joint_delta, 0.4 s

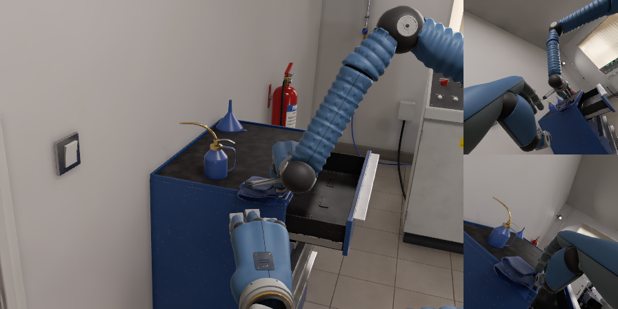R joints 118 -7 23 93 92 90 -26, 708 -320 203, 15 -56 -82, 21 -79 58, 10, tips 28 61 198, 38 86 193, 7 107 200, -22 108 194. L joints 109 60 39 109 -125 38 26, 634 168 247, 33 -70 -64, -27 58 -77, 66, tips 26 -29 198, 37 -120 200, 7 -121 199, -22 -121 194. Torso joints 333. Camera 411 1042 840, 30 -88 -37, -94 -33 4

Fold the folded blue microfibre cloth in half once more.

R520504506511504504491490t500502500i500495498m500500500r500500500 Lt500500500i500500500r500501500
